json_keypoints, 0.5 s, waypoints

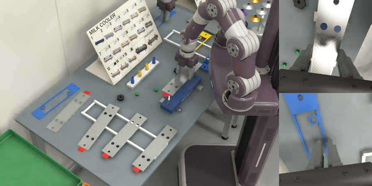R 335 -614 26, 0 0 -100, -81 59 0, 14. L 258 -61 121, 0 0 -100, -81 59 0, 57. Base. Camera 437 1303 1445, 2 -68 -73, -100 -3 0
{"right": {"points": [335.0, -614.6, 146.5, 348.8, -624.4, 26.4, 321.0, -604.3, 26.5]}, "left": {"points": [257.6, -60.8, 241.0, 226.4, -38.7, 120.8, 289.2, -84.1, 121.1]}, "base": [0.0, 0.0, 0.000]}

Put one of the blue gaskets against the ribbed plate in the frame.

{"right": {"points": [335.1, -615.2, 146.0, 349.0, -625.0, 26.0, 321.2, -604.9, 26.1]}, "left": {"points": [255.3, -49.1, 213.6, 227.9, -28.9, 93.6, 282.8, -68.7, 93.5]}}
